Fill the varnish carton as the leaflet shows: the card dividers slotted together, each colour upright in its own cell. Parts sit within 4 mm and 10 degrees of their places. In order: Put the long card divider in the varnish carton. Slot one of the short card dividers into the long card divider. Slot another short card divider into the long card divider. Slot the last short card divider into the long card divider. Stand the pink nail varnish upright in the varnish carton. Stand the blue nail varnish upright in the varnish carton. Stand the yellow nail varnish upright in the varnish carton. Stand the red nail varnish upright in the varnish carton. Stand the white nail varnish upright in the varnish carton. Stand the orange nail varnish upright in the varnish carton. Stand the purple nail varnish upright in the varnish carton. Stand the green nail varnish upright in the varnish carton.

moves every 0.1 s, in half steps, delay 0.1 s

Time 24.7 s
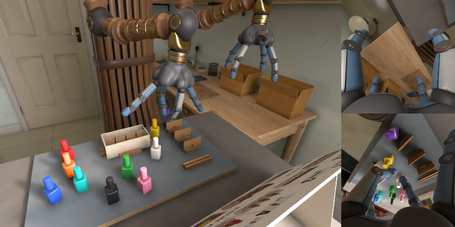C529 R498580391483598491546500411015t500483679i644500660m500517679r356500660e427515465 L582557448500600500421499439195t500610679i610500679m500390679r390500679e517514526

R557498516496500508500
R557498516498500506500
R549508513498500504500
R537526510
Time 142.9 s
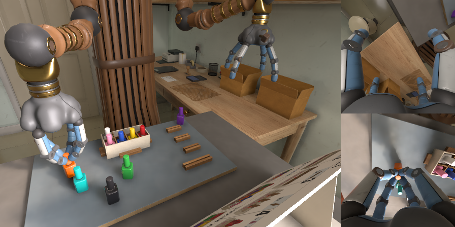C529 R429589349500600499600500491011t500485679i515500679m500516678r484500679e417514454 L582557448500600500421499439195t500610679i610500679m500390679r390500679e517513526

R500482502
R500470502
R500460502
R500448502500502500500
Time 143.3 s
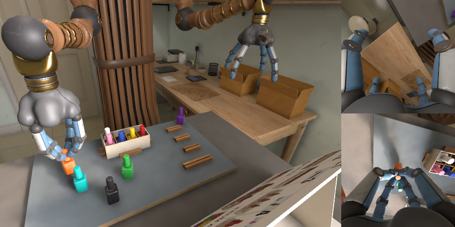C529 R429584349500600499600500491011t500485679i515500679m500516678r484500679e417514454 L582557448500600500421500439195t500610679i610500679m500390679r390500679e517513526

R498442502
R498438502502502500500
R502440504502504500500
R511448515500506500500
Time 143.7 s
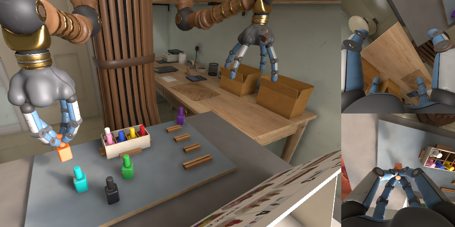C529 R429572349500600499599500489011t500485679i515500679m500516678r484500679e417514453 L582557448500600500421499439195t500610679i610500679m500390679r390500679e517513526

R520460529500508500500
R530476540502508500500
R535490546502508500500
R539498551500508500500
